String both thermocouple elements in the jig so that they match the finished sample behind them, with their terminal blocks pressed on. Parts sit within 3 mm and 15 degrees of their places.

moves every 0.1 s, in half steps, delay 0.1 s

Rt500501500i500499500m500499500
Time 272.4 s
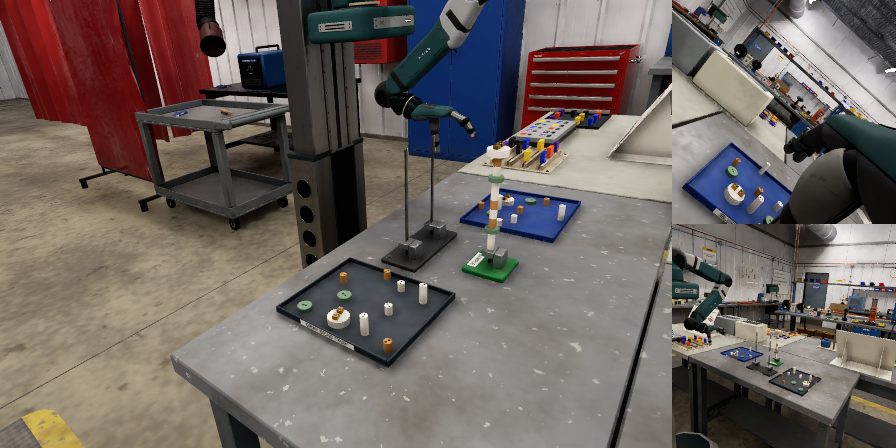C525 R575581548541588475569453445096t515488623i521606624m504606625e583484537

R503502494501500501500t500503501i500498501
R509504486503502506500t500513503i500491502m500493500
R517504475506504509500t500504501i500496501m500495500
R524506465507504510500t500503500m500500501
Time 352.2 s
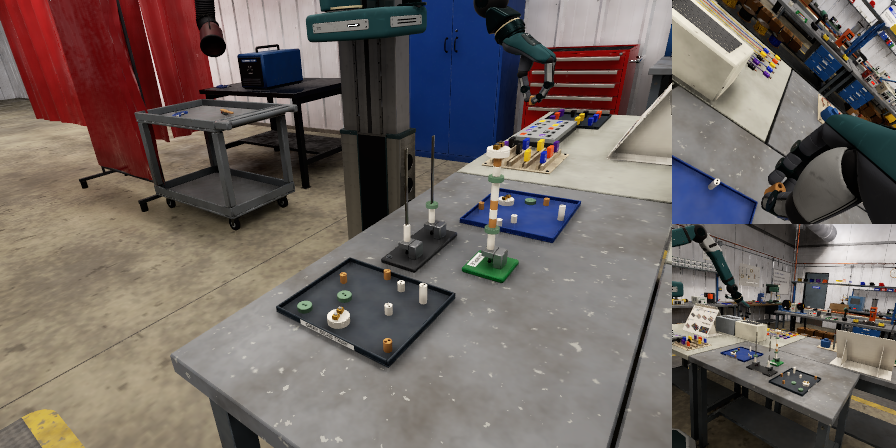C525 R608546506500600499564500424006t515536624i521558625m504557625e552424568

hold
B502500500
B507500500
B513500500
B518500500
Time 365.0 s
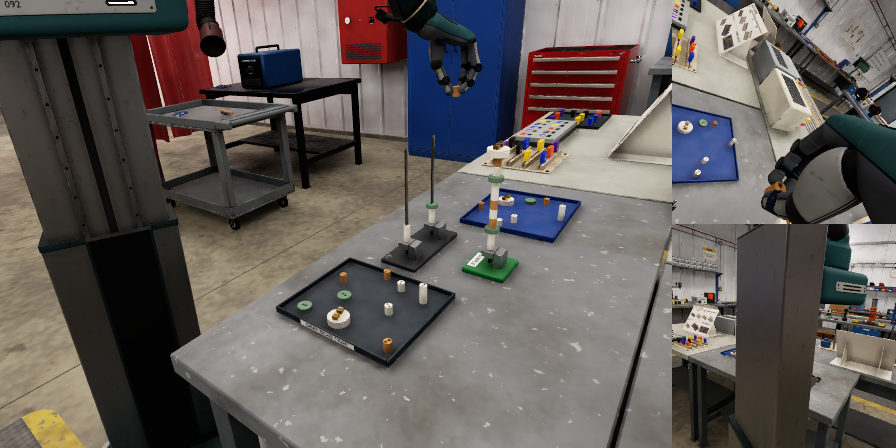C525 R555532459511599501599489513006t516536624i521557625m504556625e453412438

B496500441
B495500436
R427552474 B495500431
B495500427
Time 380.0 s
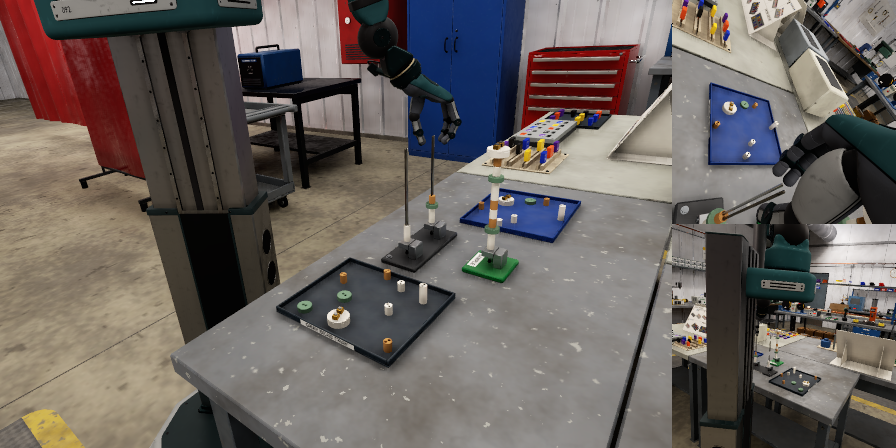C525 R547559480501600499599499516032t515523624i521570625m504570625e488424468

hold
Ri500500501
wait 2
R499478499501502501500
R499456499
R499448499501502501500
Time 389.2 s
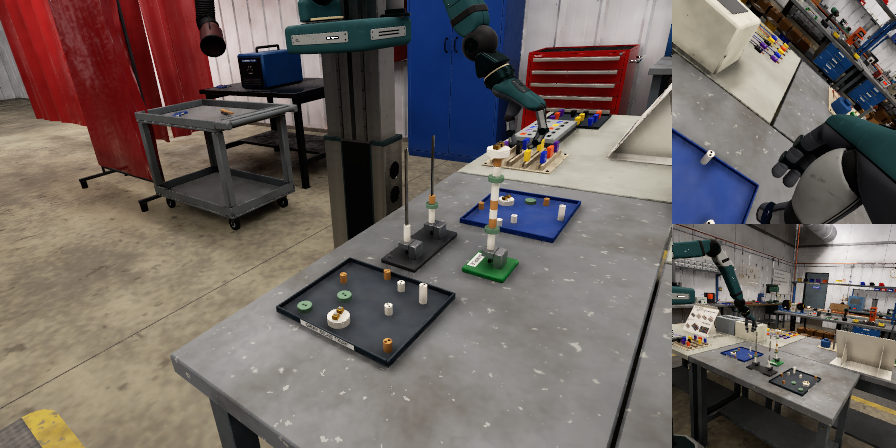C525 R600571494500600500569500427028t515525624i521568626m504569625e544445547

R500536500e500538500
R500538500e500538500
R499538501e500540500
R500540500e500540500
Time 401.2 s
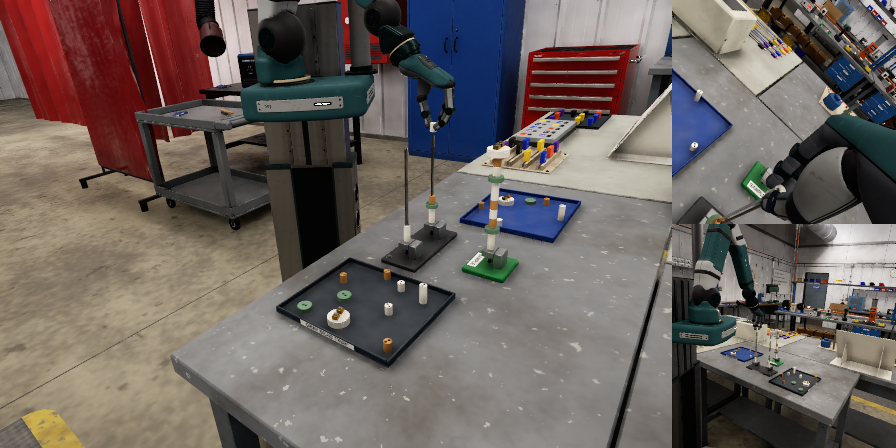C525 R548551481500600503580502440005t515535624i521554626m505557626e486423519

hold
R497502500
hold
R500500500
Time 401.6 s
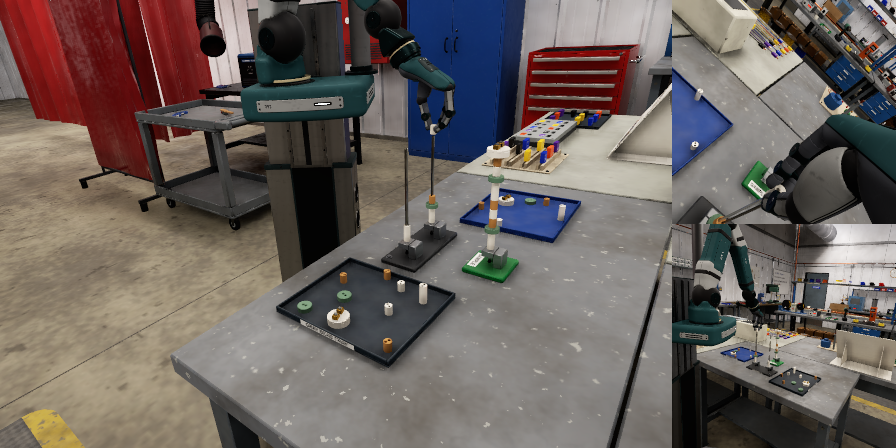C525 R548552481499600503580502440005t515535624i521554626m505557626e486423519

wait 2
R500502500
hold
R501502499
R500504500
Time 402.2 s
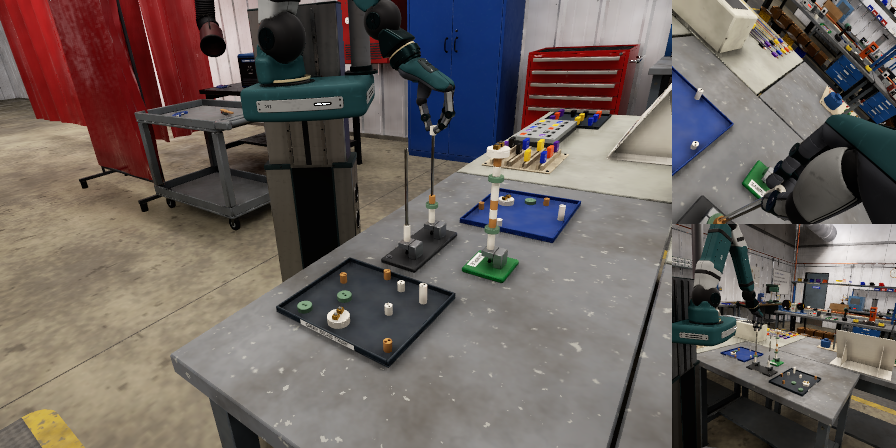C525 R548553481499600503580502440005t515535624i521554626m505557626e487423519

R500504500
R500504500
R500506500
hold
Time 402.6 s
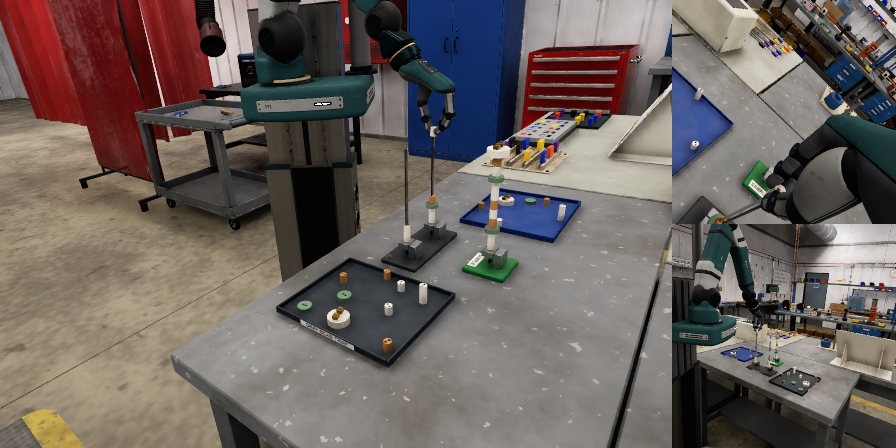C525 R548554481500600503580502440005t515535624i521554626m505557626e488424518

R500504500
hold
R500502500t502507498m500496498
hold
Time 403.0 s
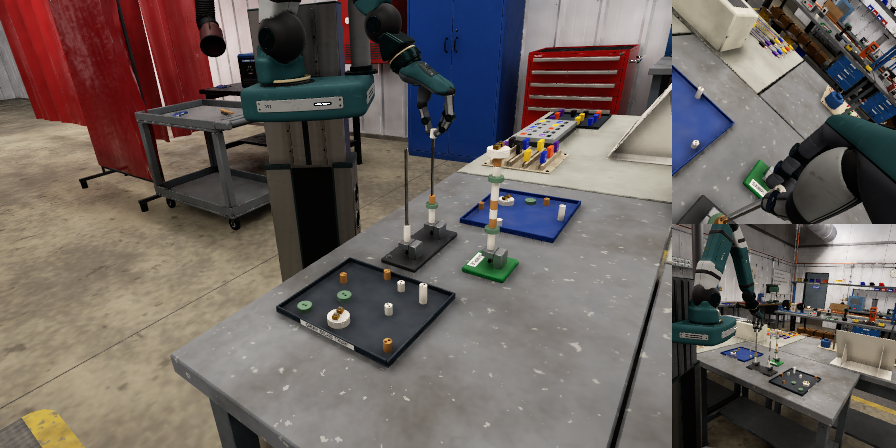C525 R548555481499600503580502440005t515535624i521554626m505557626e488424517

hold
hold
R500502500
R500506500
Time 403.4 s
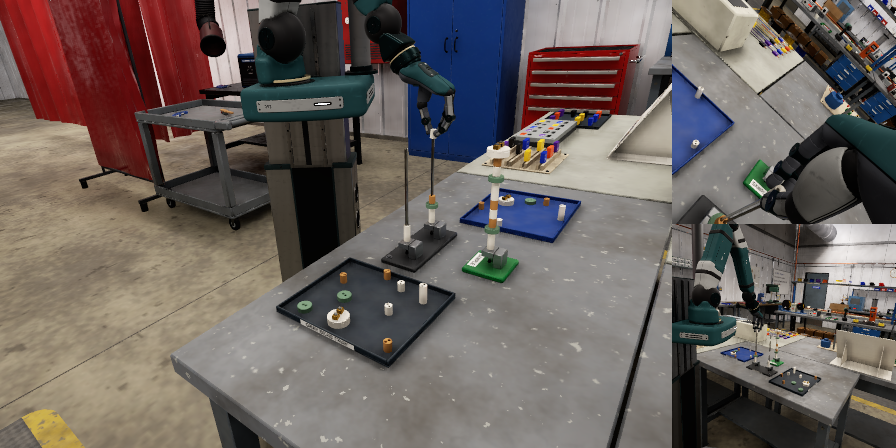C525 R548555481499600503580502440005t516535624i521554626m504557625e489424517

R500508500
R500508500
R500510500
R500512500
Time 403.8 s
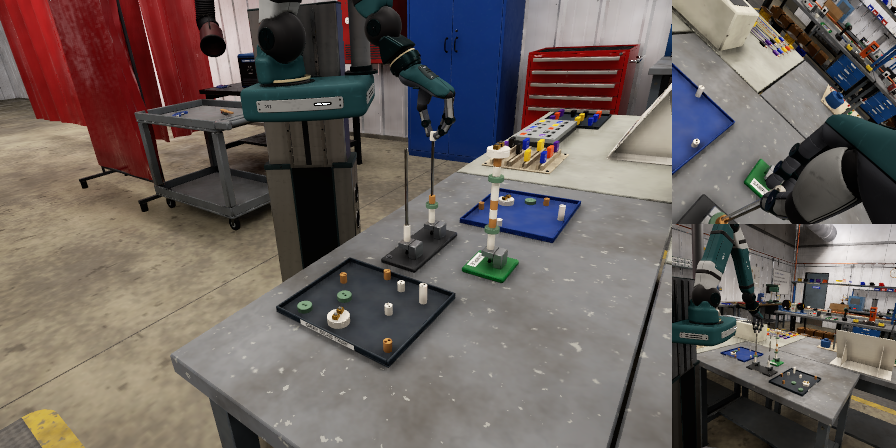C525 R548556481500600503580502440005t516535624i521554626m504556625e491425516

R500512500
R500510500
Rt500506498i500497499
R501504501i500498499m500497499
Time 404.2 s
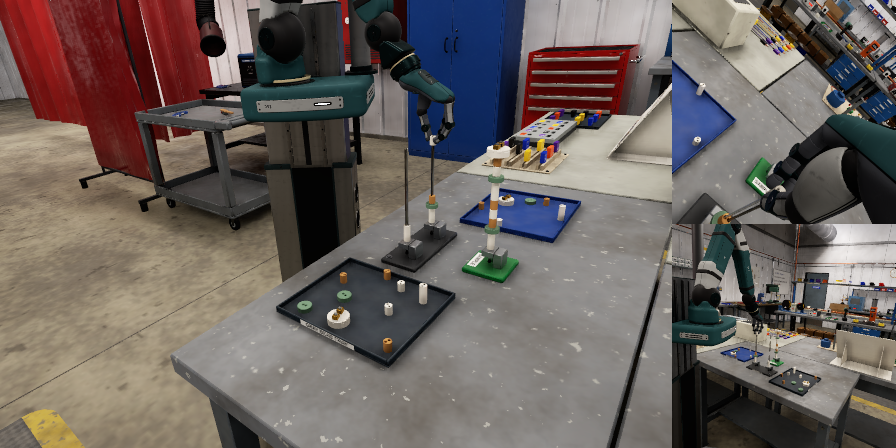C525 R548559481499600503580502440005t516535625i521553626m504556625e492426515

hold
hold
hold
Rt500503499i500499499m500499499
Rt500499500i500499500m500499500
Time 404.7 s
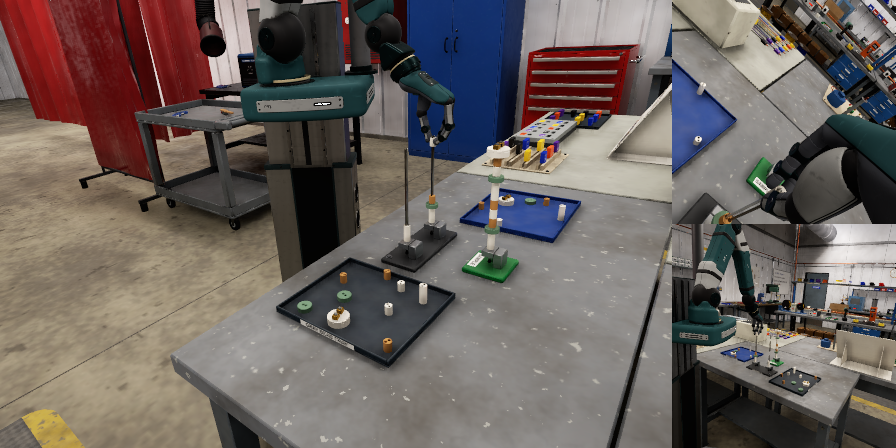C525 R548559481500600503580502440005t516534624i521553625m504556625e493426515

Rt500498500i500502500m500502500
Rt500496500i500504500m500504500
R499500501t500490500i500515501m500510500
Rt500490500i500515500m500512500
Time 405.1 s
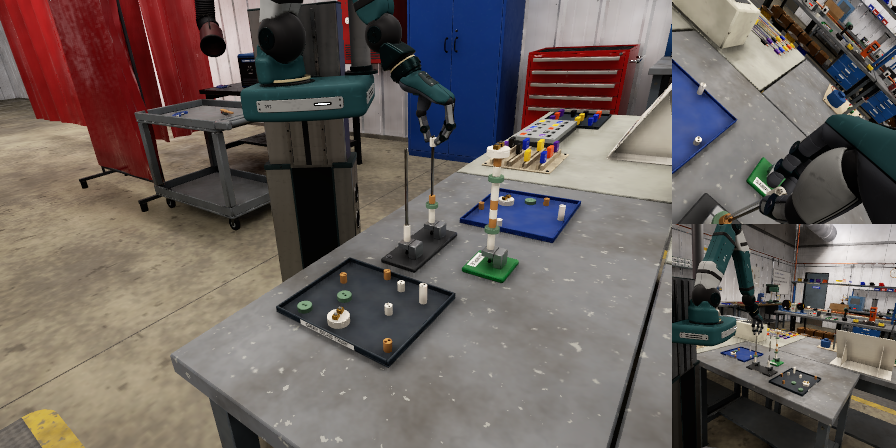C525 R548559481500600503580502440016t516529625i521559626m504561625e493426515

Rt500494500
Rm500504500
hold
hold
hold
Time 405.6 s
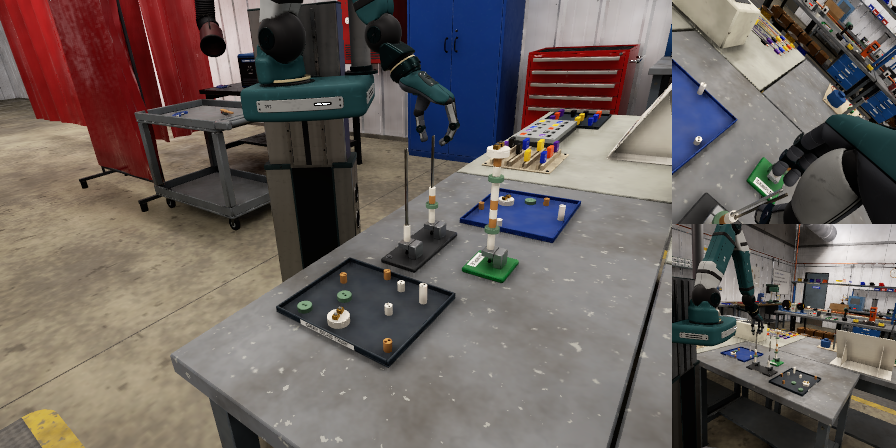C525 R548559481500600503580502440032t516523625i521570625m504570625e493426515

hold
R500484500
R501466499
R507450501499498499500
R520444506499496499500
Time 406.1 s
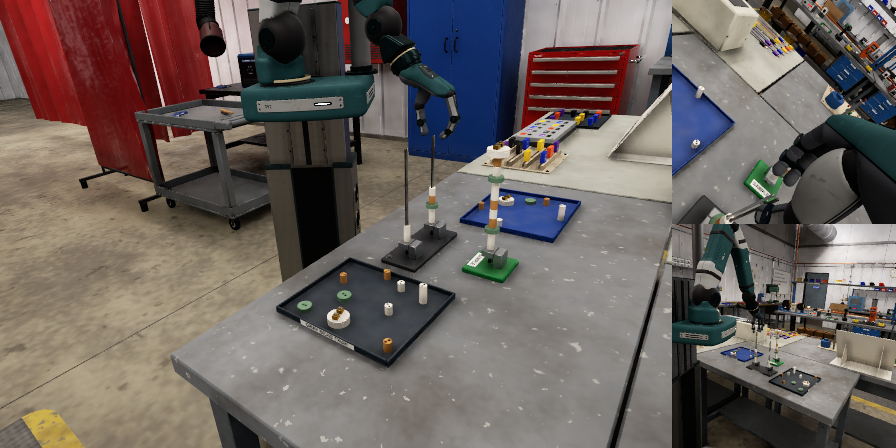C525 R549553481500600502581501441032t516523625i521570625m504570625e487423519

R545458512500490500500
R571478518500486500500t500501500
R583494519500484500500
R586498522500484500500
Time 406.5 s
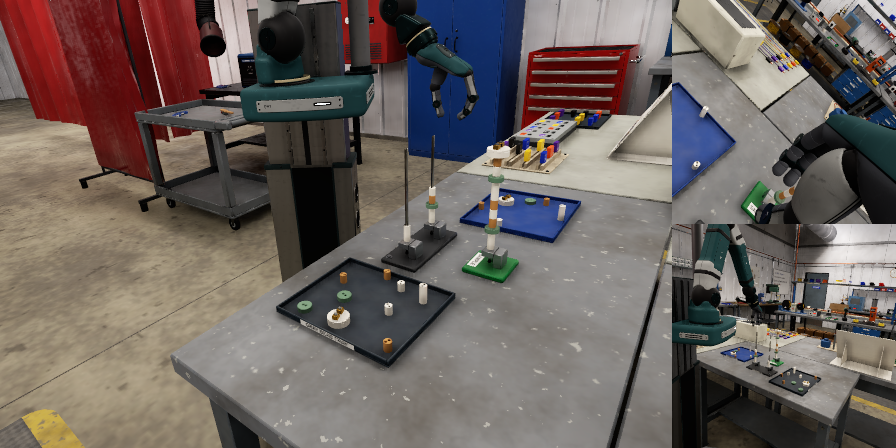C525 R562547483500600502586501449031t516524625i521570625m504570625e489424520

R585500523500486500500
R582500523500486500500
R582500523499486499500
R583500525500488497500i500499500m500499500
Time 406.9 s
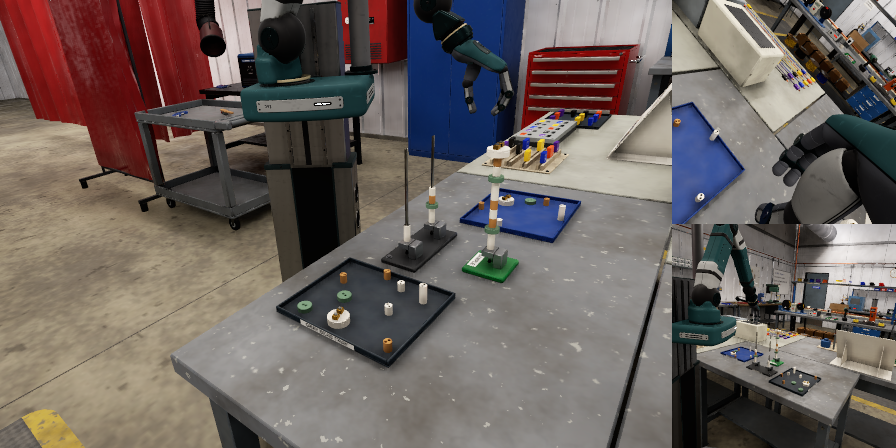C525 R580547488499600502591502458031t516524625i521570625m504570625e499427519

R580500530500488497500
R577500536500486500500
R575500544499486499500
R573500549500486497500
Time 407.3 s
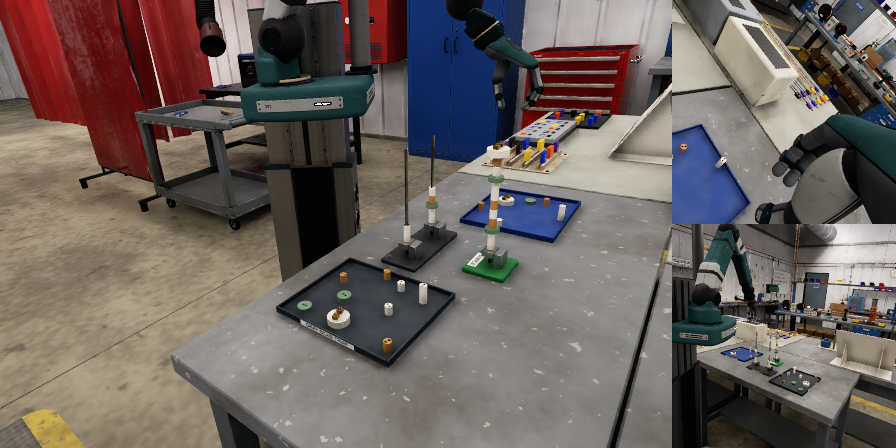C525 R597547495499600502595502468030t516524625i521569625m504569625e509432519

R570500552500486497500
R569500550500486500500
R569500550500488500500
R570498549500488497500
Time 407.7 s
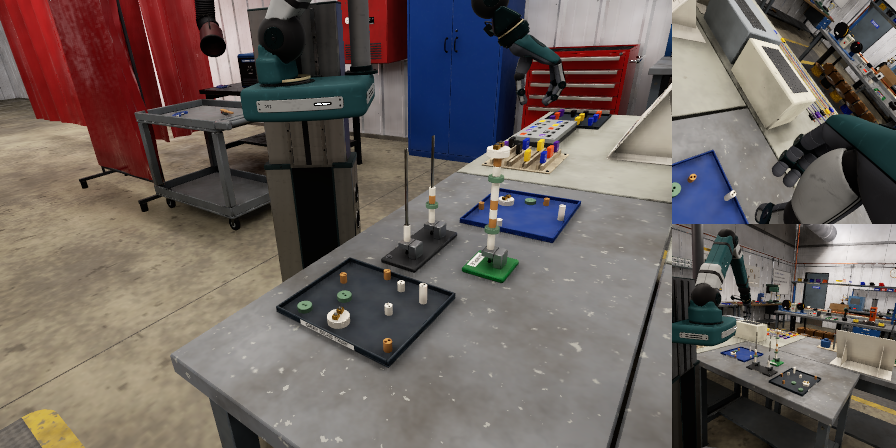C525 R612547505498600501597502477030t516524625i521569625m504569625e517438522

R570500549500488497500
R567506549499490499500
R558528542500492500500
R544552530500494497500t500502500
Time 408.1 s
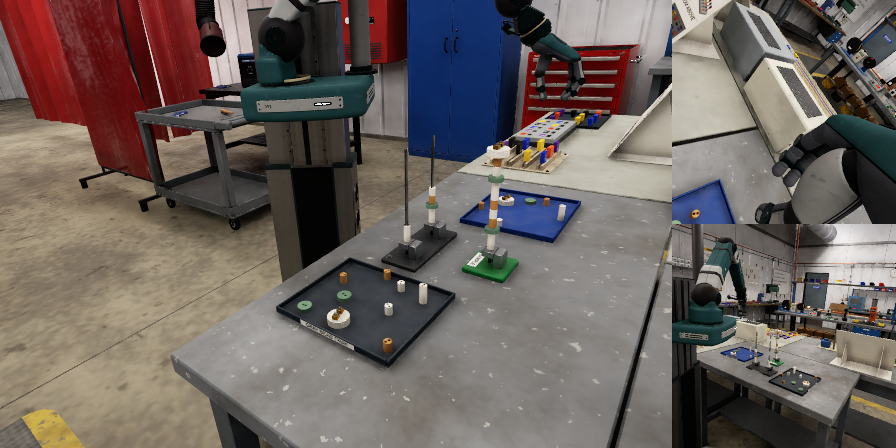C525 R626549514499600501599502485030t516524625i521569625m504569625e527445524

R522570517500496497500t499501500
R506578509
R499584504
R499586501
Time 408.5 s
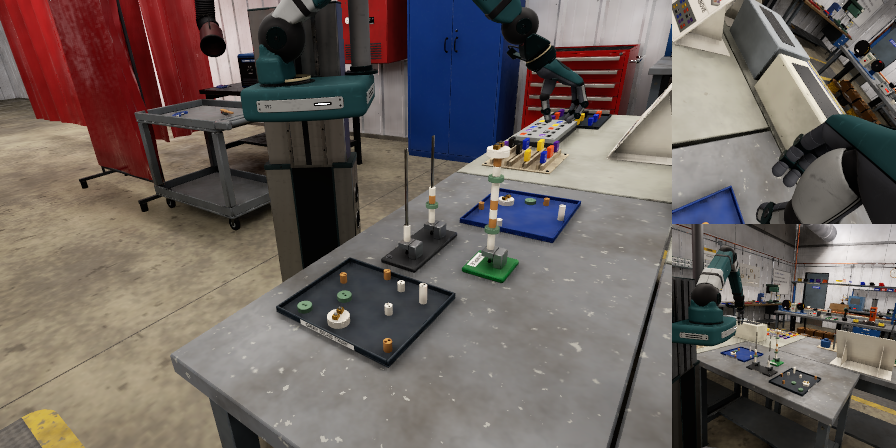C525 R629566517499600501599501487029t515525624i521569625m504569625e535455524

R499584501
R499584501499498499500i500499500
R499584501
R499582501
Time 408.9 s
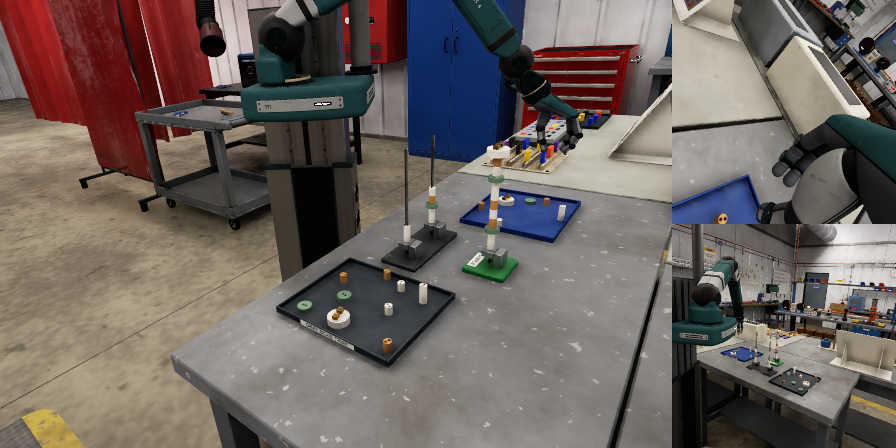C525 R629585517499600500599501488028t515525624i521568625m504569625e542466524

R500574500
R497562500
R499544499
R499528499
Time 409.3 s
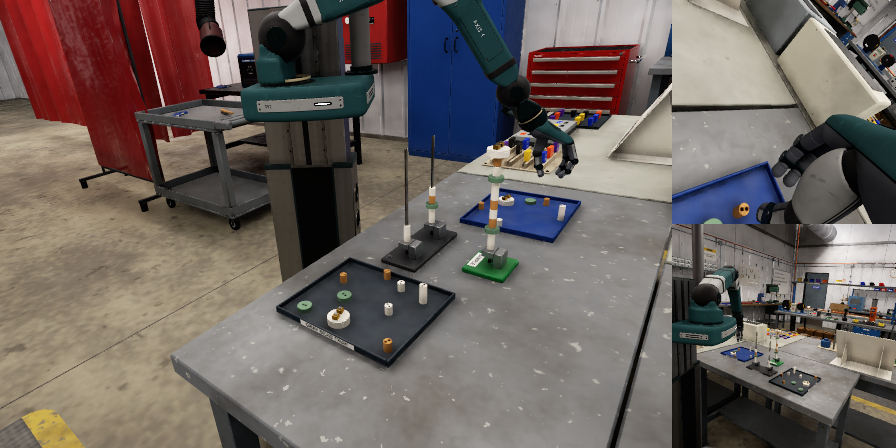C525 R629598517500600500599500488028t515525624i521568625m504569625e546476523

R500514500
hold
hold
hold
R499504499m500499500
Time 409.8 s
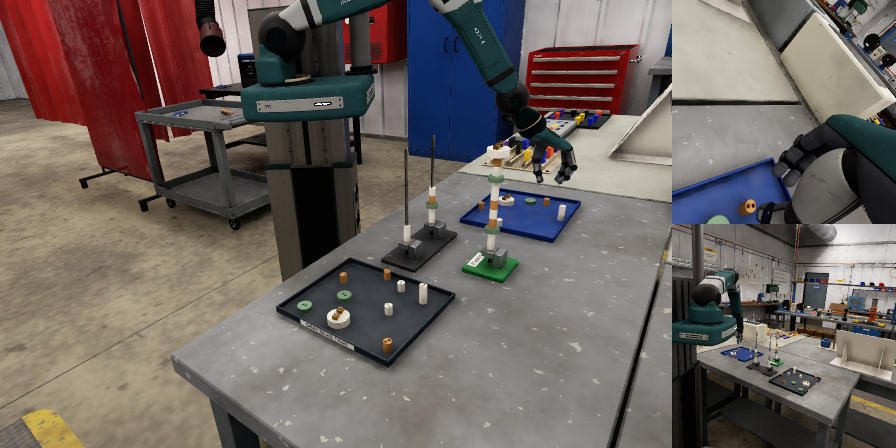C525 R629600517500600500599500488028t515525624i521568625m504569625e547478523

R499512499t500501500m500499500
R499518499t501505499i500497500m500499500
R499524499t500501500i499500500
R500528497t500504499i500498499m500498499
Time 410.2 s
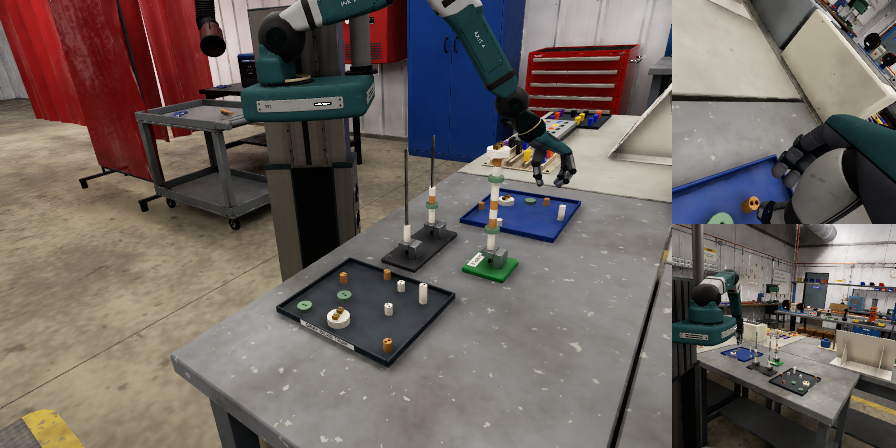C525 R629604517500600500599500488024t515528624i521567625m504568625e548481523

R500528497t500499500i500501500m501500500
R499530499t500503500i500498500m500499500
R500528500t500500501i500499501m500498501
R500526500t500502500i500499500m500499500
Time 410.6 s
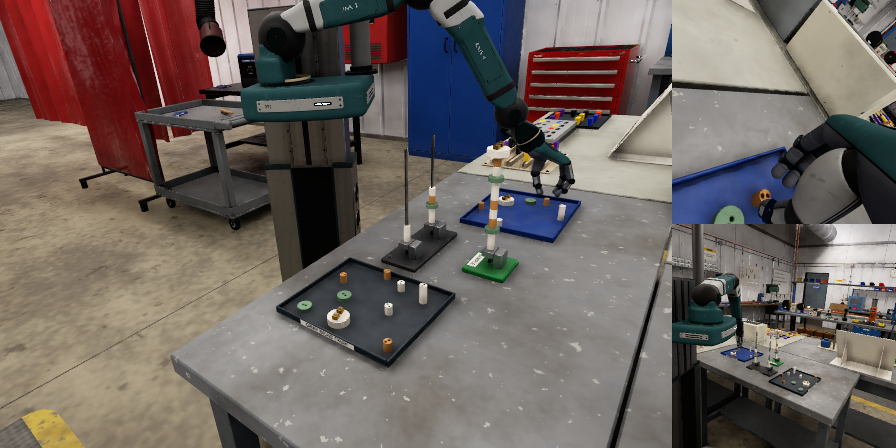C525 R629610516500600500599500488022t515529624i521566625m504567625e549486523

R500522500t500499500m500499500
R499516499
R500510500
hold
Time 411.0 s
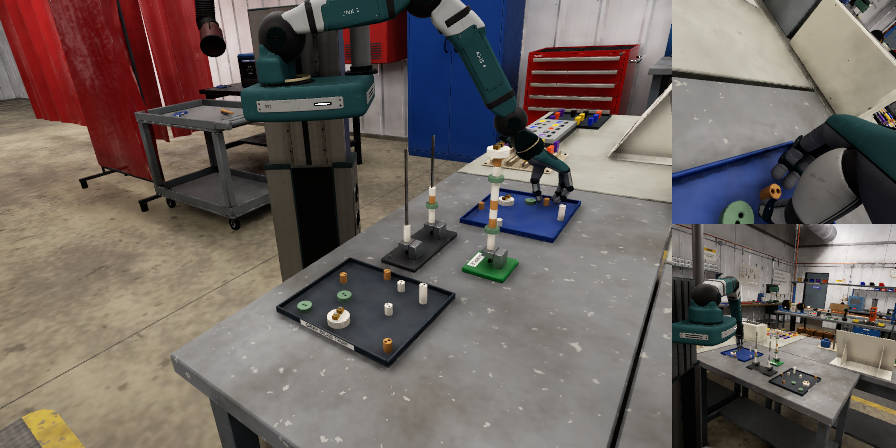C525 R629614516500600500599500488022t515528624i521566625m504566625e550489522

hold
hold
Rt500505500i500496500m500495500
hold
Ri500496500m500495500
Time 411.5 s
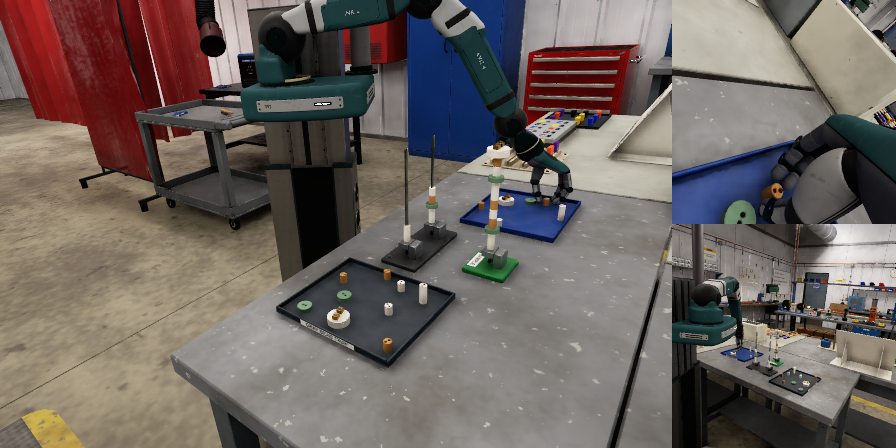C525 R629614516500600500599500488016t515532624i521563625m504562625e550490523

Rt500504500i500496500m500495500
Rt500504500i500496500m500495500
Rt500504500i500496500m500495500
Rt500499500i500501500m500495500
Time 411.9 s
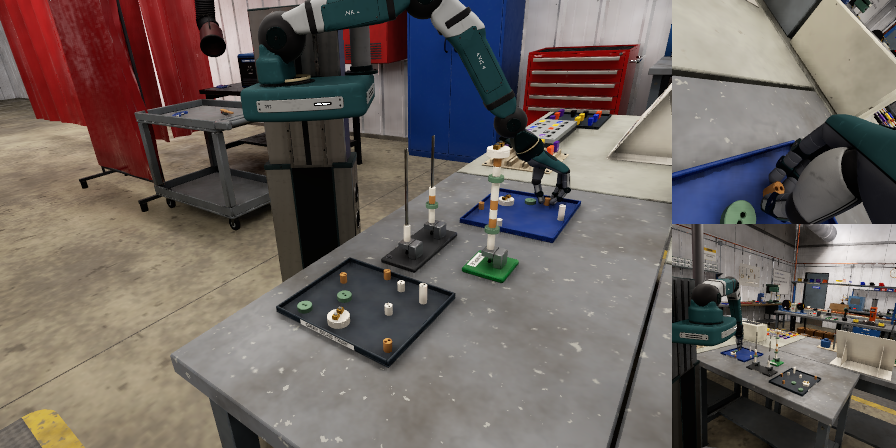C525 R629614516500600500599500488008t515534625i521559626m504556626e550489523

Ri500501500m500495500
Rt500505498i500497499m500500499
Rt500510498i500495499m500500499
Rt500507498i500496499m500501499
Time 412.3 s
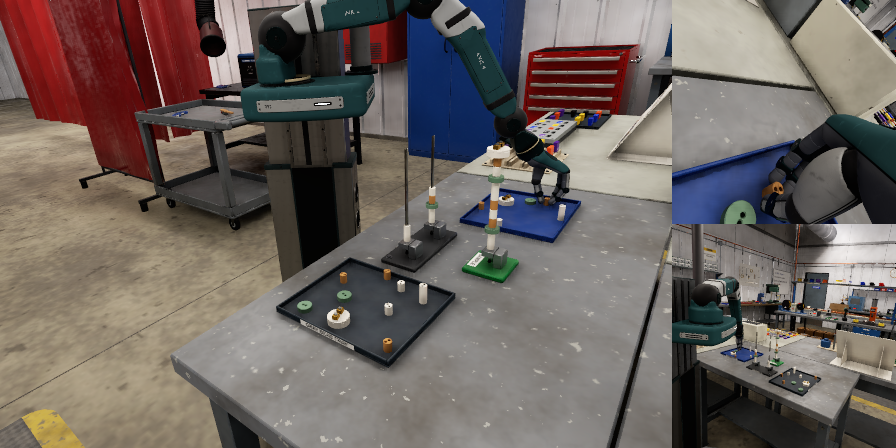C525 R629614516500600500599500488007t515535624i521559625m504555625e550490523

Rt500505499m500499499
Rm500498499
R499492499
R499478499t501505499
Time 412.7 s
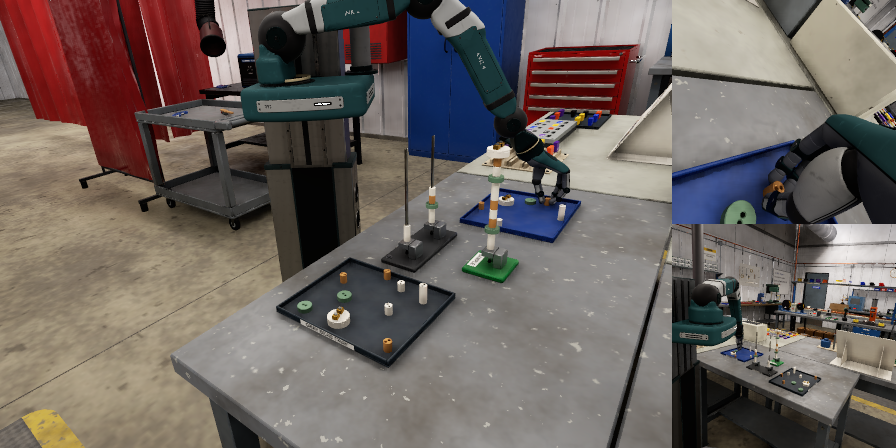C525 R629614516500600500599500488007t515535624i521559625m504555625e550489522

R500462500
R501446501
R499434501
R500428500
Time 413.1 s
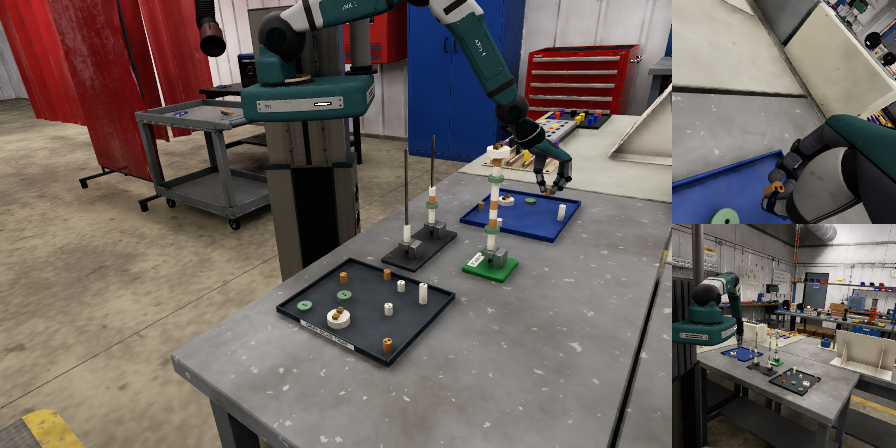C525 R629603516500600500599500488006t515535625i521559625m504555625e547480523

R500424500
R500424500
R500424500
R501424501
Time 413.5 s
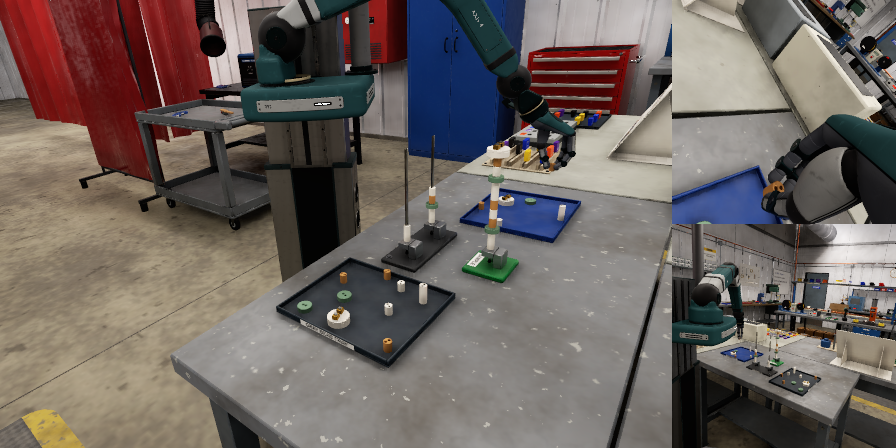C525 R629586516500600500599500488006t515536625i521559625m504555625e542467523

R499424501
R499426501
R500426500
R501424499i499496499
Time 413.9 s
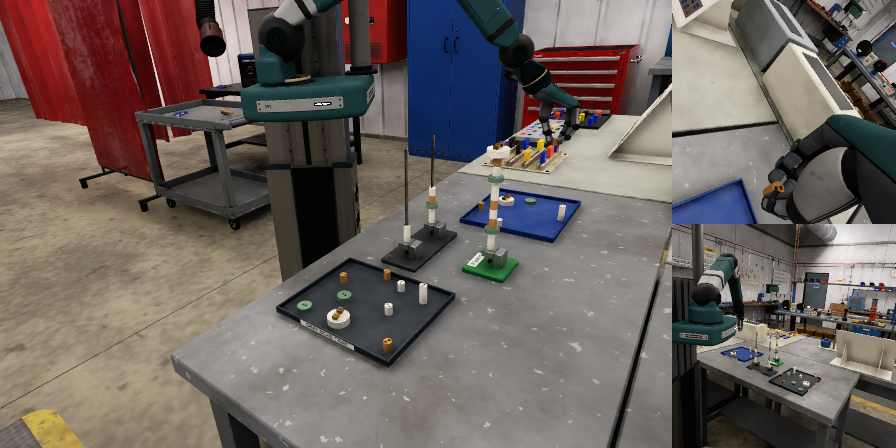C525 R629570517500600500599500488006t515536625i521559625m504555625e536457524

R500424500
R499426499
R499430499
R500438500
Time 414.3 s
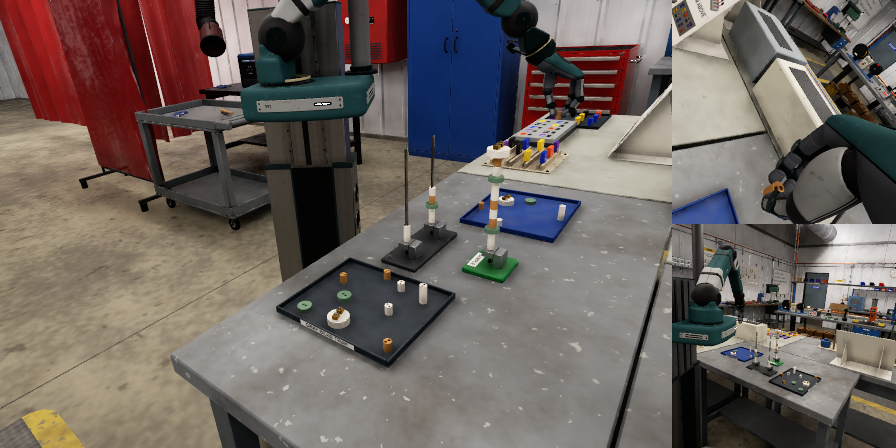C525 R629554516500600500599500488006t515535625i521559626m504555625e530449525

R500452500
R500466500
R500482500
R500492500
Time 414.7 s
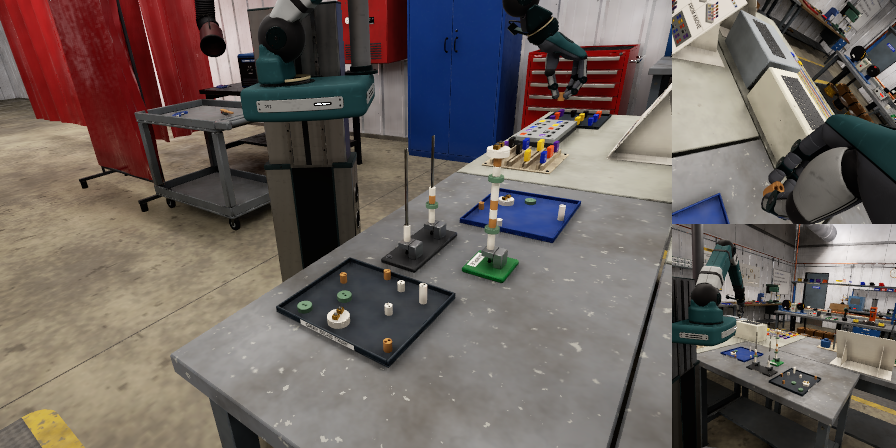C525 R629546516500600500599500488006t515535625i521559626m504555625e527445525

hold
hold
hold
B494500494
B483500484
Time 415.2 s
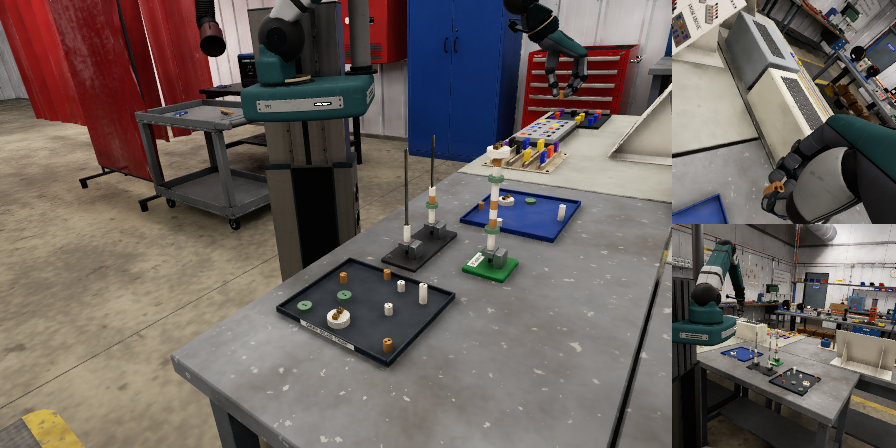C525 R629546516500600500599500487006t515535625i521559626m504555625e527445526

B471501473
B461501463
R500500500 B452502455
B444503447
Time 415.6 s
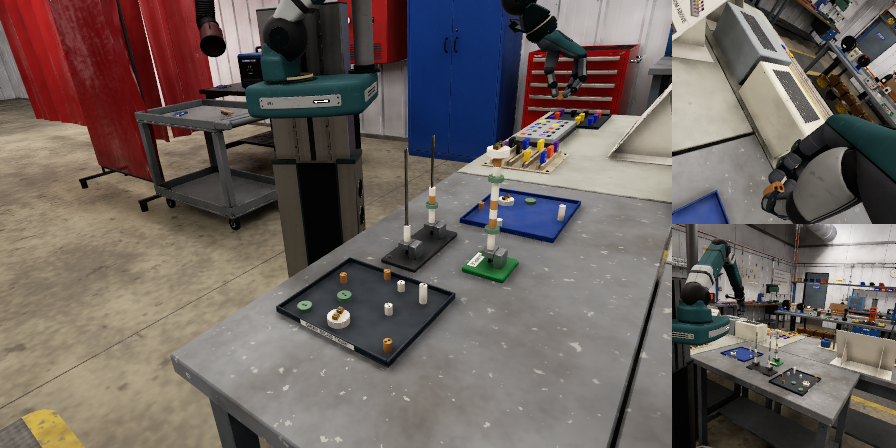C525 R628546515500600500597500477006t515535625i521559626m504555625e527445535

R500500500 B439503442
B435503440
B434504439
R499500499 B436504439
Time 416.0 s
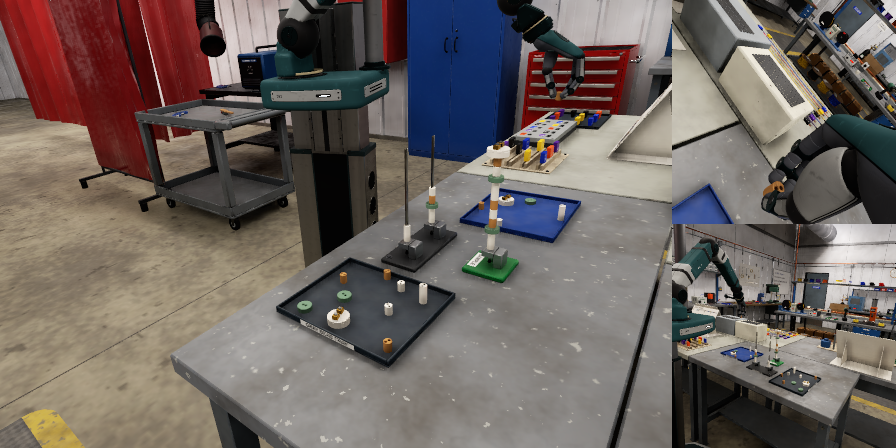C525 R626546513500600500591500459006t515535625i521559626m504555625e531445552

B439503444
B445503450
R500500500500500500500i500495498m500499500 B452502455
R500500497 B462502464
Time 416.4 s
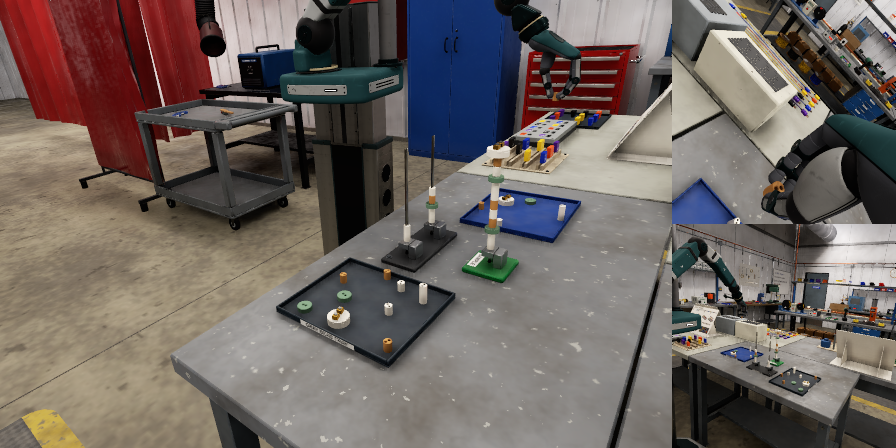C525 R624546513500600500584500445006t515535625i521559625m504555625e536445565

B473501474
R499500499i500496499 B484501486
R500498500 B491501496
B487501500
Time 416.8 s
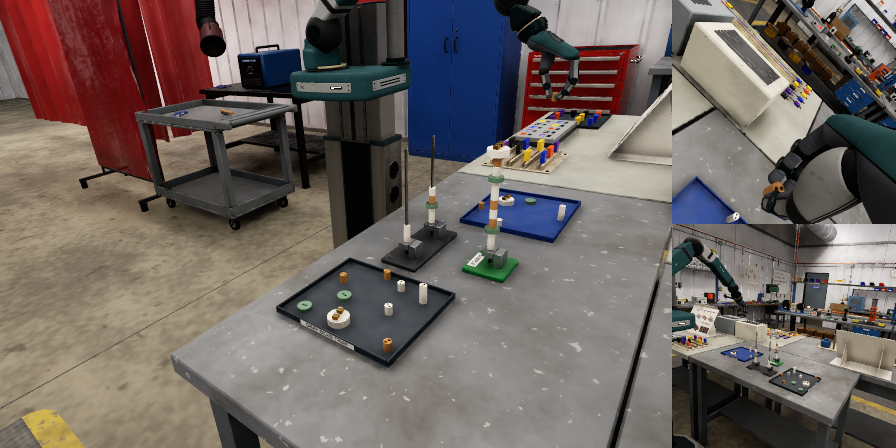C525 R624546513500600500581500441006t515535625i521558625m504555625e539445570

B473501500
R503500506 B458500501
B449500503
B446500501
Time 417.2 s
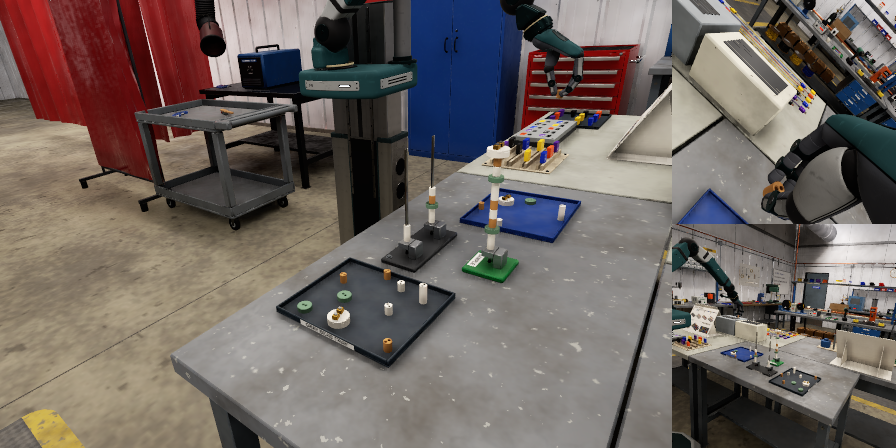C525 R634546526500600500581500441006t515535625i521558625m504555625e549445583

B449500500
B458500501
B472500501
B488500500
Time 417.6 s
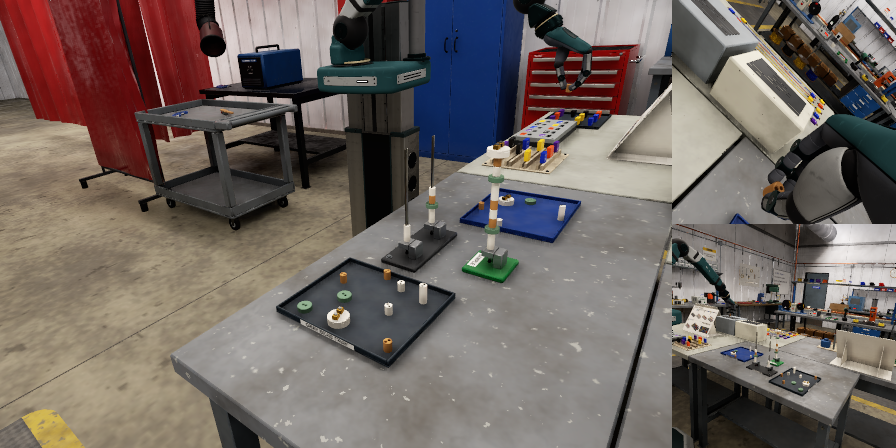C525 R646546541500600500581500441006t515535625i521558625m504555625e560445597

hold
hold
hold
hold
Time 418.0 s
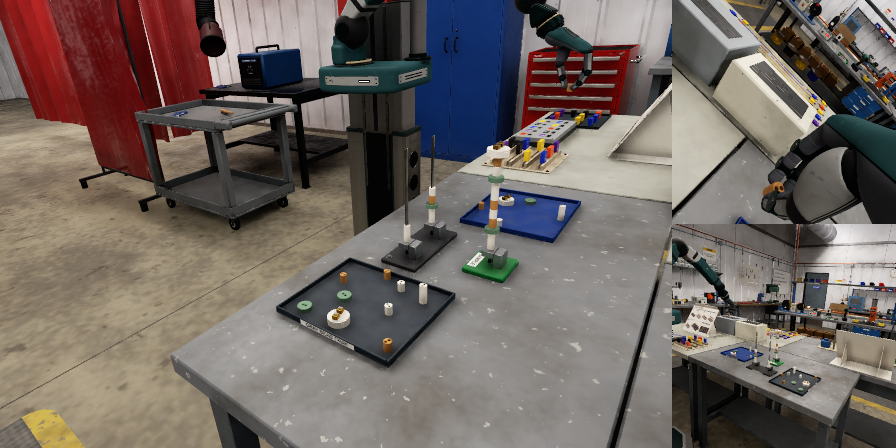C525 R645546540500600500581500441006t515535625i521558625m504555625e560445598

hold
hold
hold
hold
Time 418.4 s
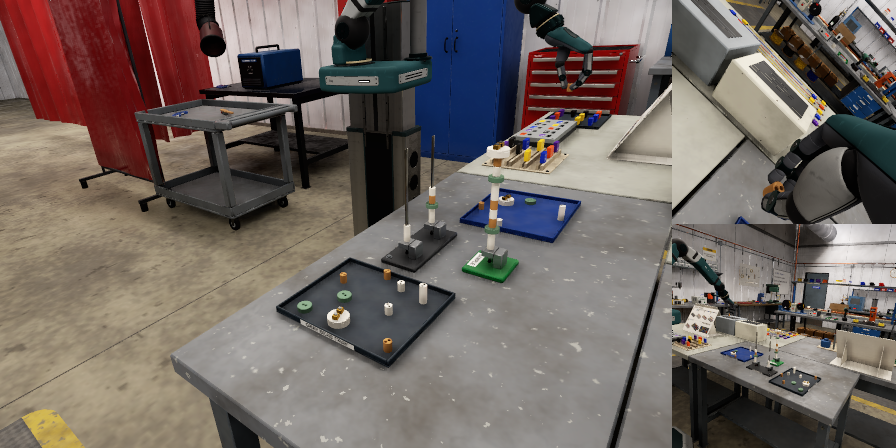C525 R645546540500600500581500441006t515535625i521558625m504555625e560445598

R489500489500504500500
R475500474500506500500
R461500460500510500500
R450500449500514500500
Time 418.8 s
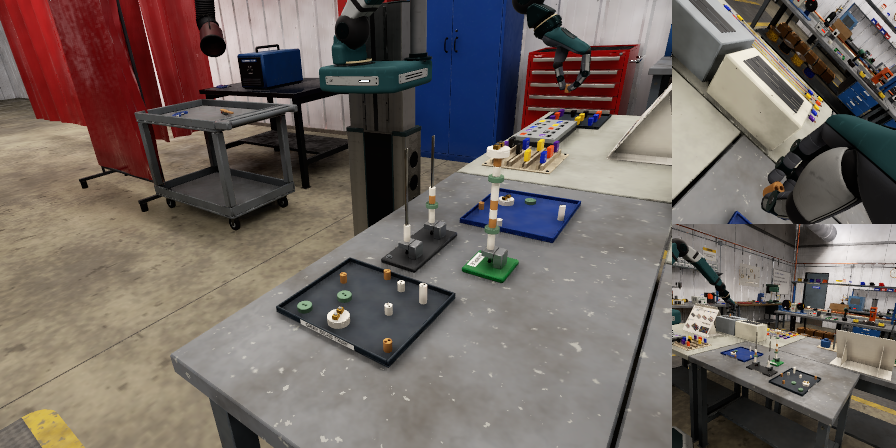C525 R640546535500600500578500438006t515535625i521558625m504555625e558445596

R441500443500516500500
R437500439500516500500
R436500434500516500500
R436500432500516500500
